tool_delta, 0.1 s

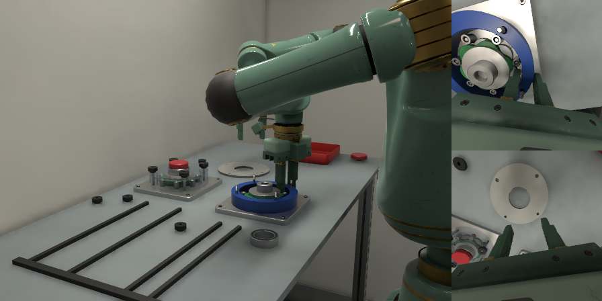R 71 262 1268, 0 100 0, 98 0 21, 52. L 141 342 1040, -1 100 -1, 80 1 60, 24. Base. Camera 1195, 0 24 97, 100 0 0

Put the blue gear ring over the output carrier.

R501501501500500500500 L500500497500500500509 B500500500
